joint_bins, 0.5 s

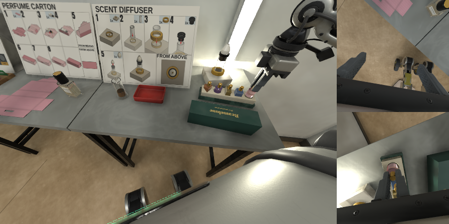R joints 125 96 -110 116 -86 104 -34, 310 -437 84, 0 1 -100, -83 56 1, 13. L joints -26 132 37 82 126 -98 17, 432 367 255, 0 0 -100, 0 -100 0, 110. Torso joints 239. Base. Head -20 52. Camera 111 -26 346, 58 -21 -78, -34 -94 0

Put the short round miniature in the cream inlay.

127 129 127 129 127 126 127 19 128 128 128 128 128 128 128 255 128 128 128 128 128 128
